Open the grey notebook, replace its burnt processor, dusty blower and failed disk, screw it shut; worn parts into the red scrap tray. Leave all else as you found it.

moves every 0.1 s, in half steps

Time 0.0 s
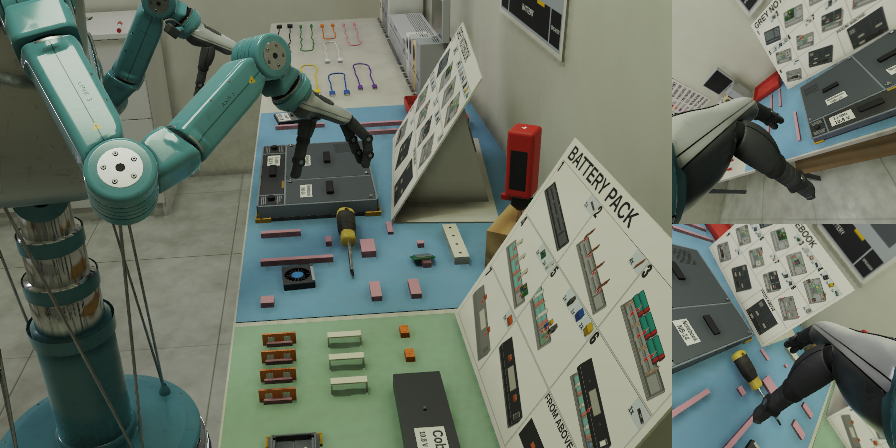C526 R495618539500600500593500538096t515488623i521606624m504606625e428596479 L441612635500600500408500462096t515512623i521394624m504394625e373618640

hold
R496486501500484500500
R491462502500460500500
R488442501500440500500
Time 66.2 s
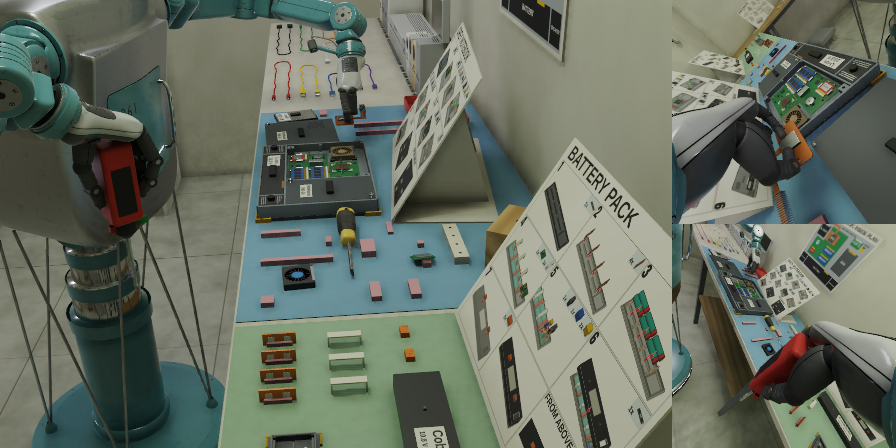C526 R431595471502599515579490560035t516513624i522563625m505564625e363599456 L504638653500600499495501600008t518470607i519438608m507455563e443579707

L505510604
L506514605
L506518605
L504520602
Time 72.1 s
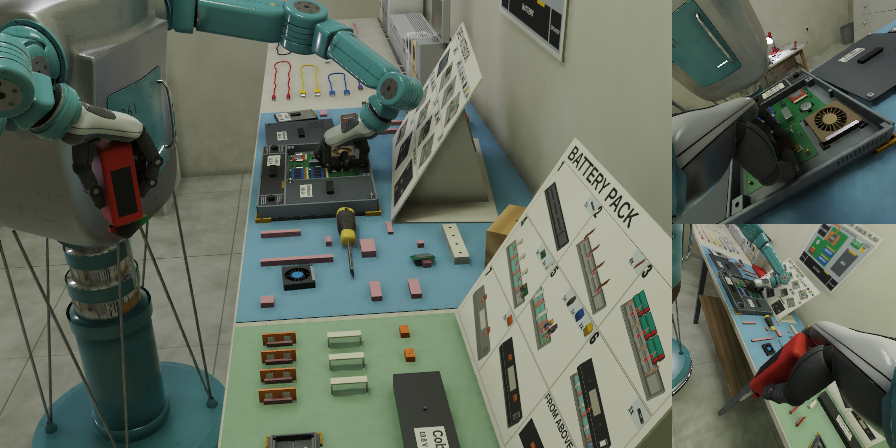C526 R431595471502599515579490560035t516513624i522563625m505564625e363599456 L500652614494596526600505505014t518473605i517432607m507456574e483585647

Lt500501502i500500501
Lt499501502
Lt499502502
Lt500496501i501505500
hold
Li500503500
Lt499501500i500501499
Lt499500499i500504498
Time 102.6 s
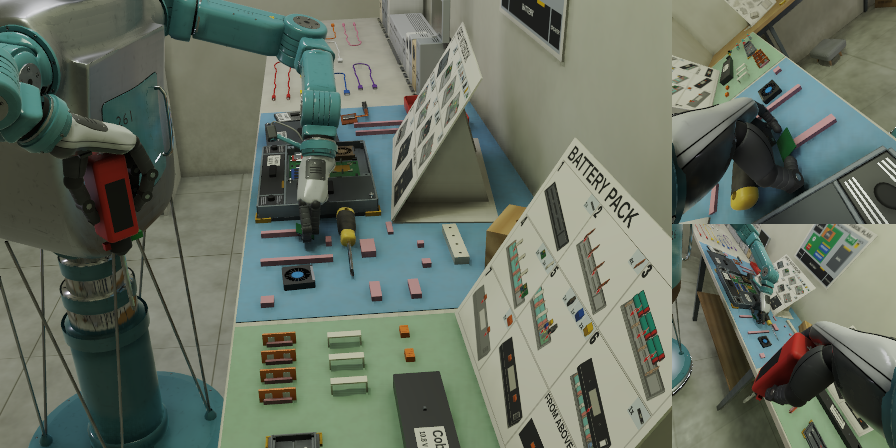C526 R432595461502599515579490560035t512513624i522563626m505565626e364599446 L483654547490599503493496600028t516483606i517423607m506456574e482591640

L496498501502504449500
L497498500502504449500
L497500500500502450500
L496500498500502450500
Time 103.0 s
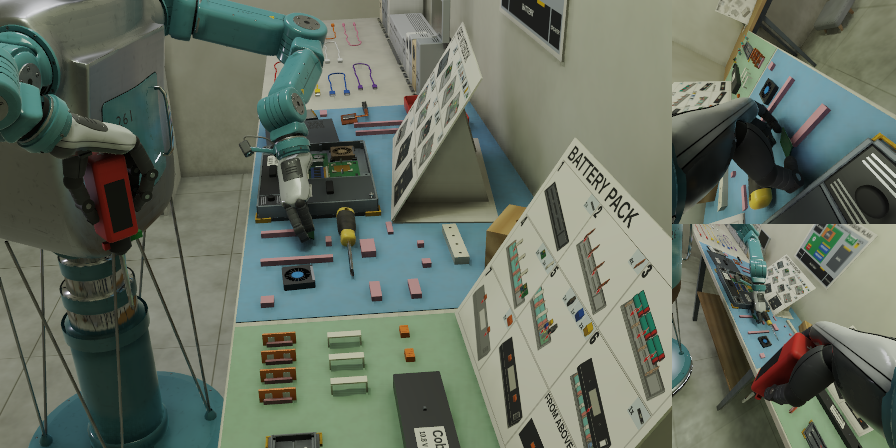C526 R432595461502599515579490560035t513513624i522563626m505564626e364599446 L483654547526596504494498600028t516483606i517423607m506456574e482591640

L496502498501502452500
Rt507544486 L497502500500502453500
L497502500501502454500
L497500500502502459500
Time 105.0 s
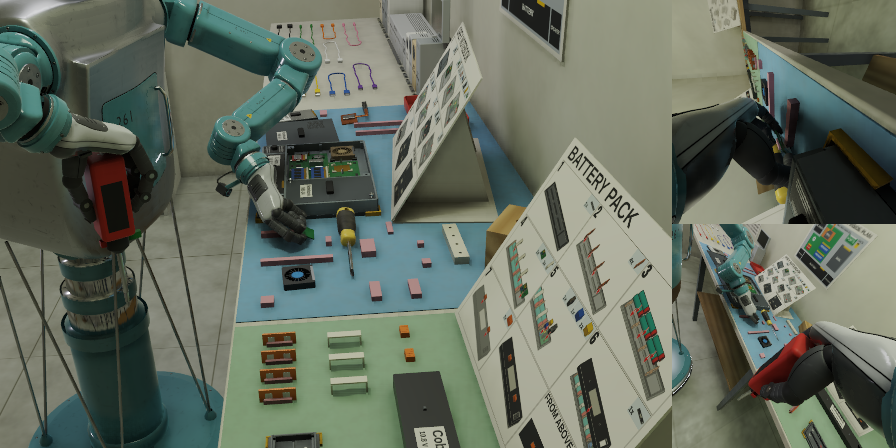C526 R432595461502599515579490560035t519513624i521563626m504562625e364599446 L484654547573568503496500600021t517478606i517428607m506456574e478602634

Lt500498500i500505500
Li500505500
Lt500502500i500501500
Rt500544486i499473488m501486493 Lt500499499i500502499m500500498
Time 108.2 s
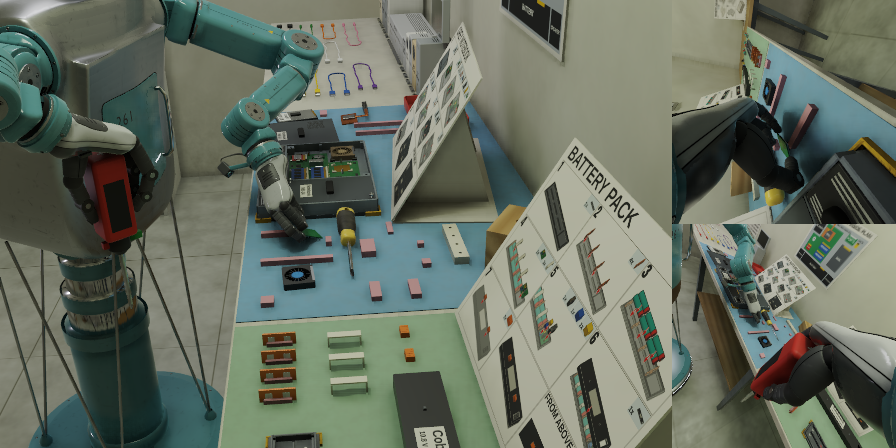C526 R432595461502599515579490560035t515513624i522563626m504564625e364599446 L482653547552585504492500600029t516483607i516423608m506456575e479599637

Rt506544486 L508488501494492559500
L511488502493490560500
L511494502491490562500
L511496502490492557500
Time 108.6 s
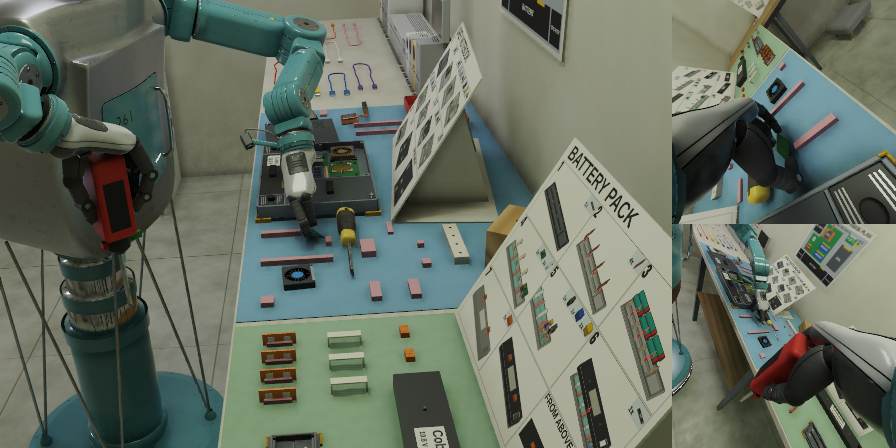C526 R432595461502599515579490560035t516513624i522563626m504564625e364599446 L483652547506600501485500599029t516483607i516423608m506456575e481592642

L511498502490492553500
L508500501492494546500
L504502502492496536500
L500500500496498521500
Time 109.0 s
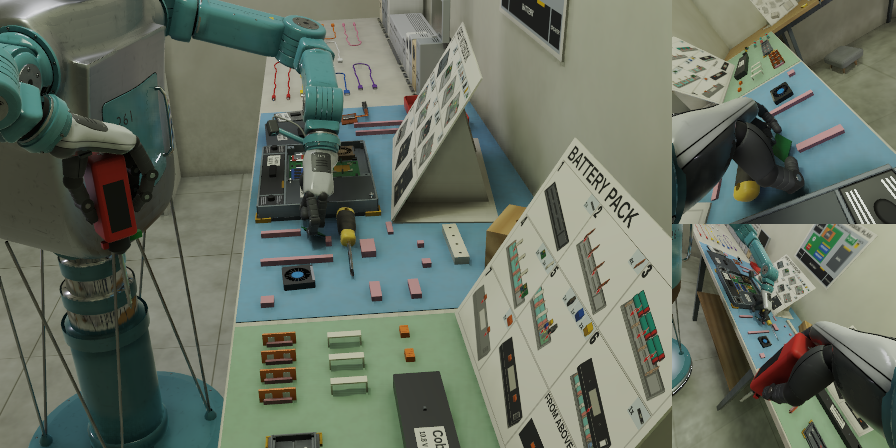C526 R432595461502599515579490560035t516513624i522563626m504564625e364599446 L484651547479598496481500598029t516483607i516423608m506456575e481592643

hold
hold
hold
hold
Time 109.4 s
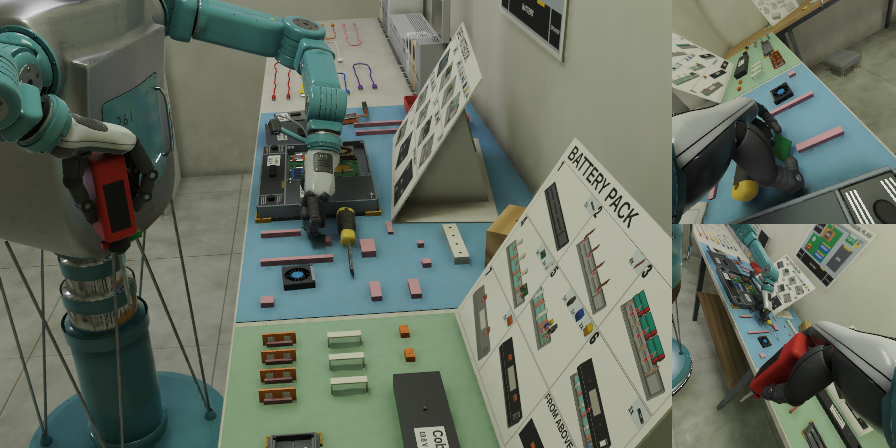C526 R432595461502599515579490560035t516513624i522563626m504564625e364599446 L483651547476597495481500598029t516483607i516423608m506456575e481593643

L498504497500500497500
L498506494501500494500
L495506494
L495504494501500494500
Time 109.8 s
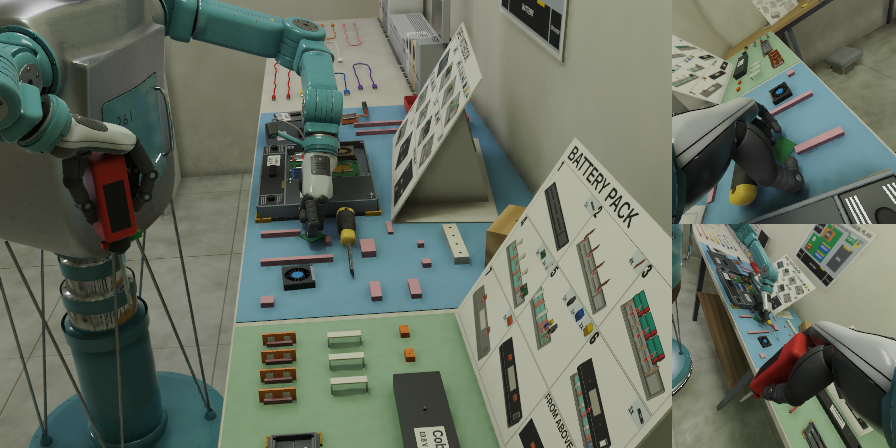C526 R432595461502599515579490560035t516513624i522563626m504564625e364599446 L483652546478597496481500598029t516483607i516423608m506456575e481593642

L495506494501500494500
L496504491502500493500
L494504489502498493500
L496502488501500492500
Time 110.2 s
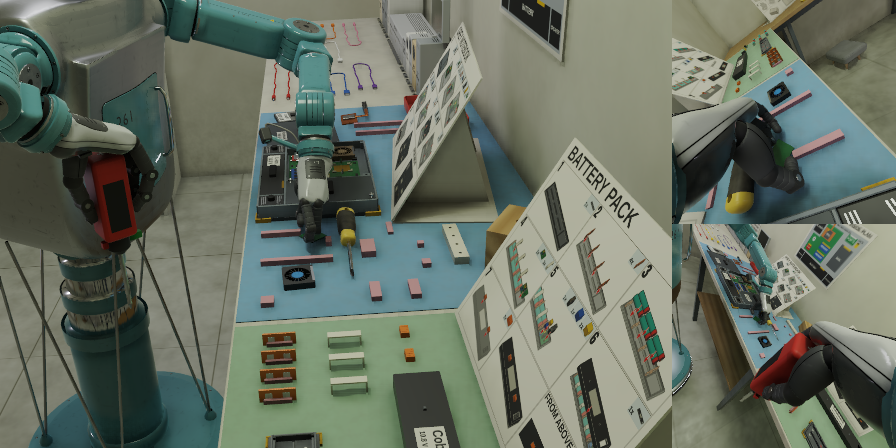C526 R432595461502599515579490560035t516513624i522563626m504564625e364599446 L482653544483599497480500598029t516483607i516423608m506456575e481593640

L498498487501500492500
L499492486501500492500
L499484488502500489500
L501478492504500485500e507480490
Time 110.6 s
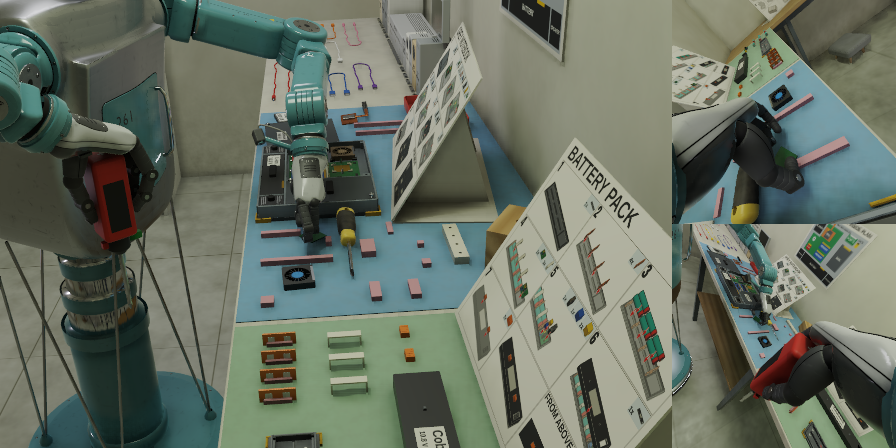C526 R432595461502599515579490560035t516513624i522563626m504564625e364599446 L482651541491600498481500598029t516483607i516423608m506456575e481593638

L509478498502500483500e508476494
L515482504504500485500e506482501
L521492512503500490500e502490506
L524500515
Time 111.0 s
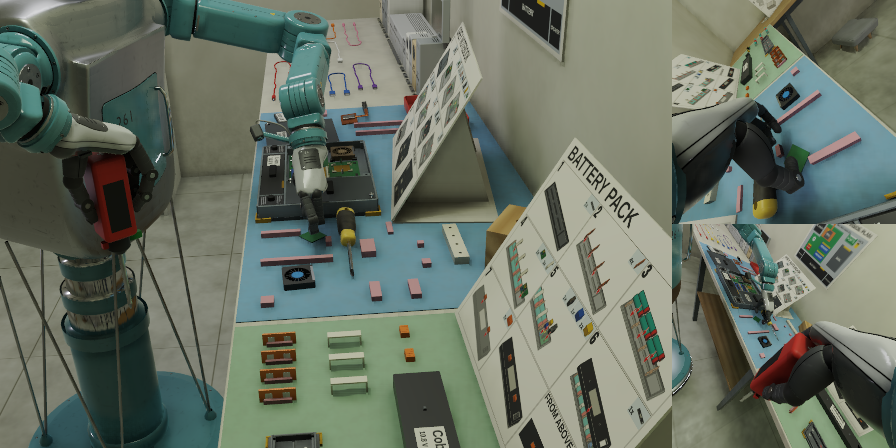C526 R432595461502599515579490560035t516513624i522563626m504564625e364599446 L485648542500600500481500598029t516483607i516423608m506456575e483589638

L516504511
L505502504
hold
hold
Rt505544486i497472487
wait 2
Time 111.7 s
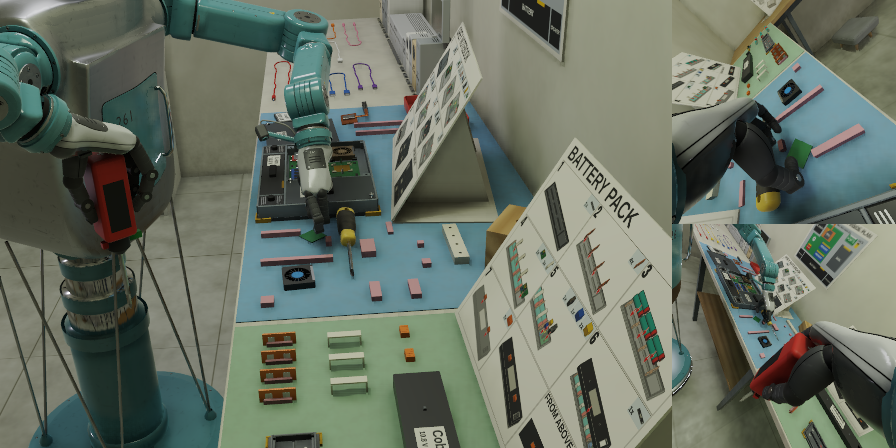C526 R432595461502599515579490560035t516513624i523563626m504564625e364599446 L487649543500600500481500598029t516483607i516423608m506456575e483589639

L498498501500476500500t500498499i500502499m500500499
L497498502500450500500t500495499i500504499m500500497
L495498504500434500500t500498500i500501500m500500499
L497496502499428498500t500501500m500500501
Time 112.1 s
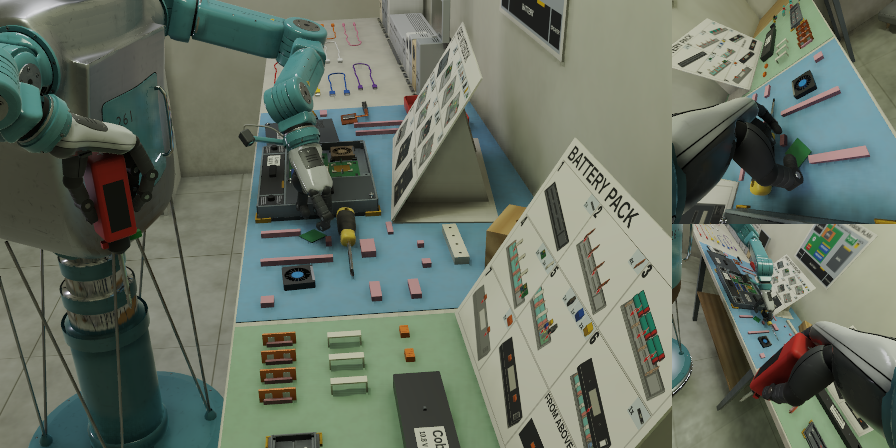C526 R432595461502599515579490560035t516513624i523563626m504564625e364599446 L487648544500600500447500585024t516480606i516425607m506456573e481592638

L497494502499424498500t500502500
L498496504500424500500t500501500e494526455
L498498504502424499500
L497498502502424499500
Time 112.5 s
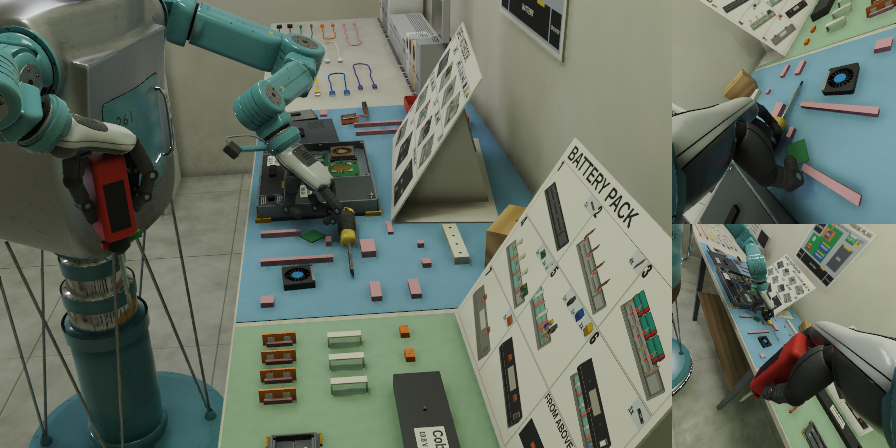C526 R432595461501599515579490560035t516513624i523563626m504564625e364599446 L487648545500600500414500551026t516482606i516424608m506456574e480599630

L497498502502424499500
L497502502502424499500e480524433
L498506504500424500500
L496506505501424502500e481512434
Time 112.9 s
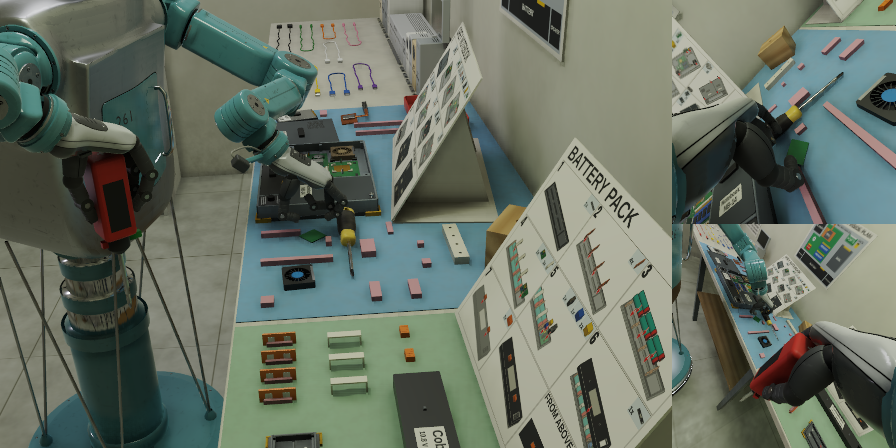C526 R432595461502599515579490560035t516513624i523563626m504564625e364599446 L486648545500600499400500498026t516482606i516424608m506456574e475604617

L495508504501426502500e498472434
L497506502502428499500e512434433
L498502504502434499500e511430442
L498502504502444499500e502450453
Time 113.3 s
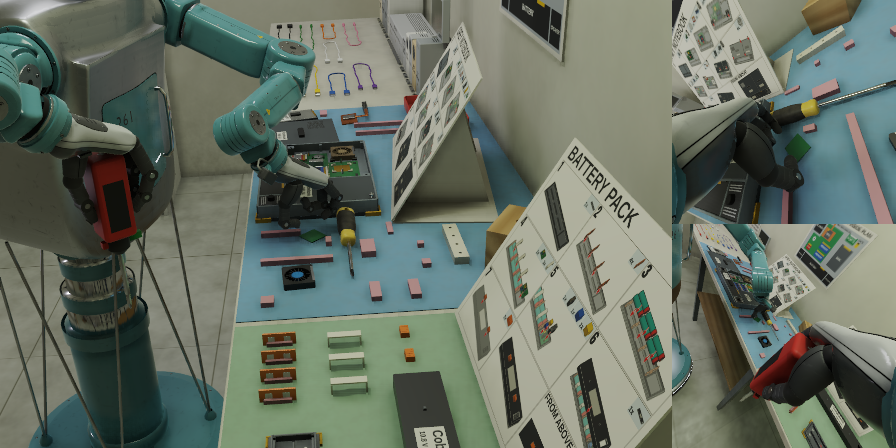C526 R432595461501599515579490560035t516513624i523563626m504564625e364599446 L485649546501600500414501448026t516482606i516424608m506456574e476595604

L500510503500462500500
L500518503500478500500
L498514501
hold
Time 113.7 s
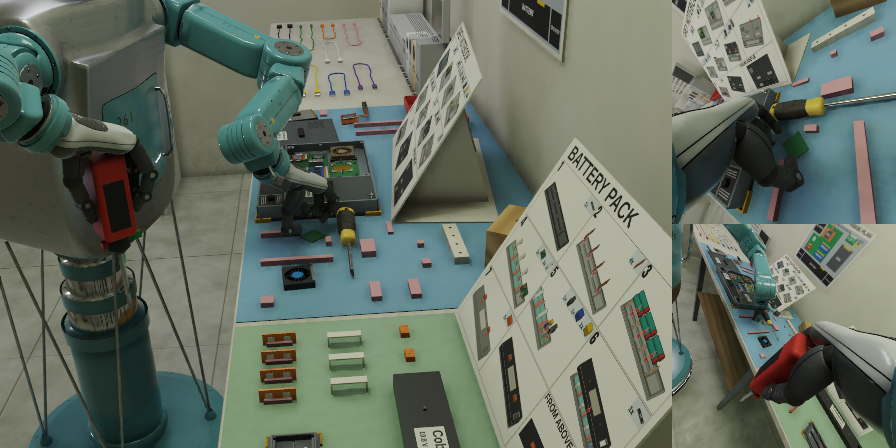C526 R432595461502599515579490560035t516513624i523563626m504564625e364599446 L485651546501600500426501433026t516482606i516424608m506456574e475594600

hold
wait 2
L502508499
L502516496
L499518496498500501500
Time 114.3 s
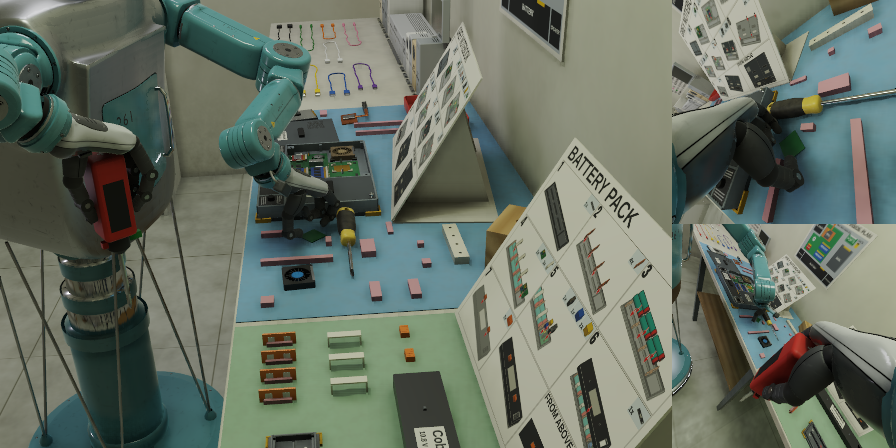C526 R432595461502599515579490560035t516513624i523563626m504564625e364599446 L485654546501600500426501433026t516482606i516424608m506456574e474595600

L499514496
L499512498
L500510500e498498497
Rt506544486i497471486 L500506500e500496497
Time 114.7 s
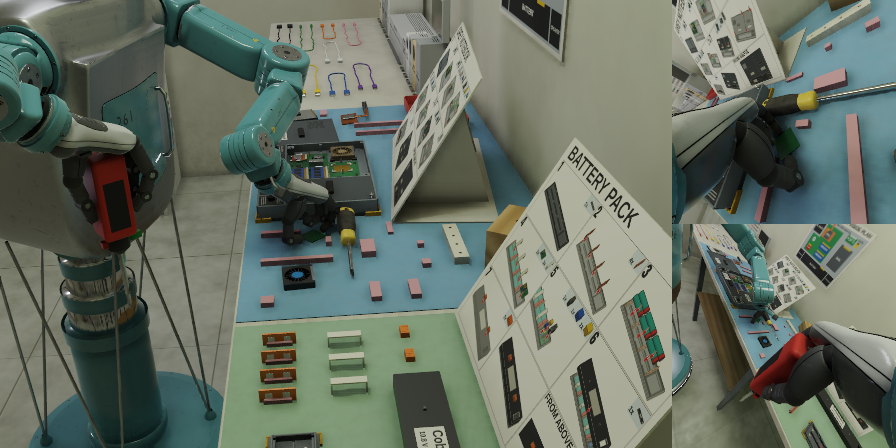C526 R432595461502599515579490560035t516513624i523563626m504564625e364599446 L485656546500600500426500433026t516482606i516425607m506456574e474596599

L500502500500500500500
hold
hold
hold
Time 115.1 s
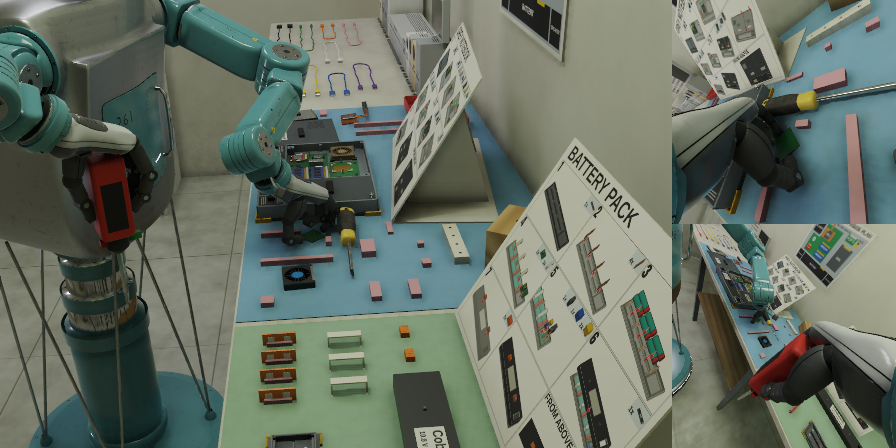C526 R432595461502599515579490560035t520513624i519563625m504562625e364599446 L485656546500600500426500433026t516482606i516424607m506456574e474595599

Rt501544486i501472487
hold
Lt501495500i501505501
Rt499544486
hold
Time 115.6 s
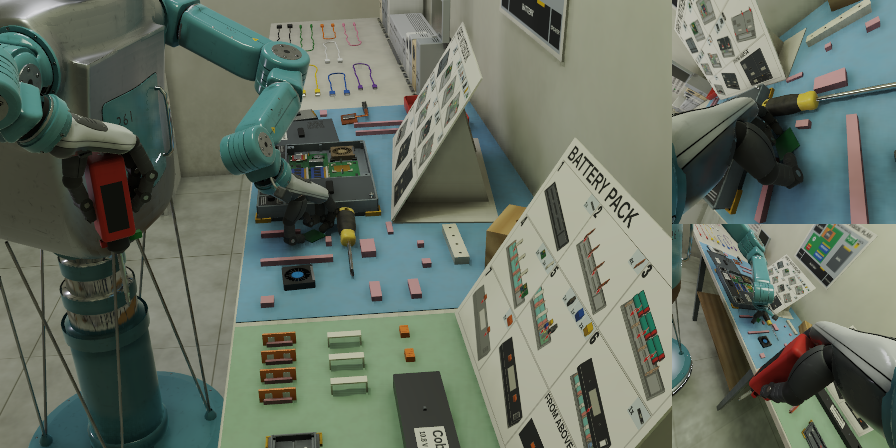C526 R432595461502599515579490560035t518513624i518563625m503562625e364599446 L485656546500600500426500433020t517478606i517428608m506456574e474595599

Li500505500
Li500505500
Li499500500
Li500501499m500500499
Rt499544486 Lt500498499i501502499m500500497
